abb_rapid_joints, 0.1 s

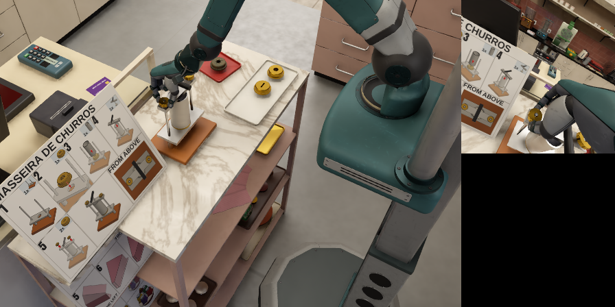R joints -11 42 116 -14 22, 590 125 213, -1 23 -97, 99 -12 -4, 12, tips 10 28 123, 15 64 125, 6 45 63. Torso joints 938. Base. Camera -27 812 1135, 32 -53 -78, -86 -51 0
MoveAbsJ [-10.5,41.6,115.8,-14.2,22.2], vmax, fine, tool0;
g_MoveTo 11.9;
Set_thumb [10.1,27.8,123.4];
Set_index [15.3,64.1,125.0];
Set_middle [6.4,45.3,62.5];
Set_torso [937.6];
Set_base [0.0,0.0,0.0];

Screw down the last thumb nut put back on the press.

MoveAbsJ [-10.3,41.6,115.9,-14.3,22.4], vmax, fine, tool0;
g_MoveTo 0.0;
Set_thumb [16.2,38.8,120.9];
Set_index [16.4,54.6,122.0];
Set_middle [6.4,44.9,62.2];
Set_base [0.1,0.0,0.0];
